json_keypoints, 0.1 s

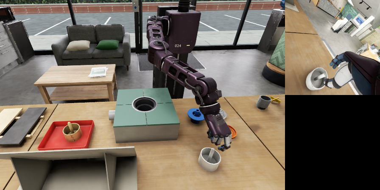R 693 -29 116, 0 0 -100, 93 37 0, 38, tips 13 14 105, 20 65 105, 5 65 105, -9 34 55, -18 33 50. Base. Camera 1027 -313 567, -82 6 -57, 8 100 -1
{"arm": {"points": [693.2, -28.9, 236.3, 666.2, -40.3, 116.4, 720.3, -18.5, 116.3], "thumb": [12.7, 13.9, 104.7], "index": [19.6, 65.0, 105.2], "middle": [5.3, 64.8, 105.4], "ring": [-8.6, 34.0, 55.4], "little": [-18.1, 32.8, 50.1]}, "base": [0.0, 0.0, 0.000]}

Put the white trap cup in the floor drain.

{"arm": {"points": [694.9, -30.5, 223.6, 671.2, -40.6, 103.6, 719.0, -21.4, 103.6], "thumb": [12.9, 18.0, 104.2], "index": [19.9, 61.6, 105.2], "middle": [5.3, 62.2, 104.9], "ring": [-8.7, 34.0, 55.5], "little": [-17.3, 32.8, 49.4]}, "base": [0.1, -0.2, 0.000]}
